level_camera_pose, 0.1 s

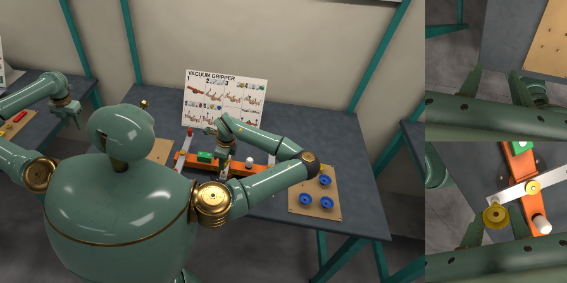R 68 845 691, 1 100 0, 36 0 93, 40. L -555 777 822, 0 100 0, 98 0 -19, 45. Base. Camera 1019, 2 72 69, 100 -3 0
R517711423501600500536500593040 L361694456500600500598500481045 B500500500

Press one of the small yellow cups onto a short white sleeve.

R515712423500600500536500593030
